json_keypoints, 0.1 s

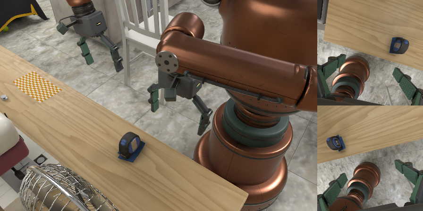R 501 -418 922, 0 24 -97, 0 -97 -24, 138. L 544 -95 907, 1 -1 -100, 5 -100 1, 138. Camera 971 173 1466, -56 -43 -71, -61 80 -1
{"right": {"points": [500.9, -447.4, 1038.4, 501.2, -341.4, 941.4, 500.5, -494.6, 902.8]}, "left": {"points": [542.5, -93.8, 1026.6, 547.4, -173.3, 907.3, 539.9, -16.0, 906.1]}}

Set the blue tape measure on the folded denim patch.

{"right": {"points": [501.0, -447.4, 1038.2, 501.2, -341.5, 941.1, 500.6, -494.8, 902.6]}, "left": {"points": [539.6, -88.6, 1026.5, 543.4, -167.4, 906.6, 536.0, -10.1, 906.4]}}
